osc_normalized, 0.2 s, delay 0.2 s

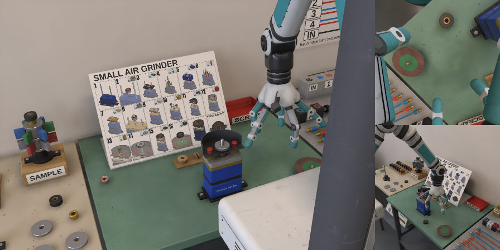R 501 -131 166, -12 -1 -99, 99 -3 -12, 114, tips 0 -68 146, 112 -37 129, 37 51 146, -37 51 146, -112 -36 130. Base. Camera -272 417 775, 80 -29 -53, -37 -93 -5

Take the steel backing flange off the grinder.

[0.040, 0.262, 0.101, -0.001, -0.051, 0.001, -0.04, 0.000, 0.031, 0.000, 0.000, 0.000, 0.000, -0.025, -0.035, 0.000, 0.025, -0.035, 0.000, 0.000, 0.000, 0.000, 0.000, 0.000, 0.000]
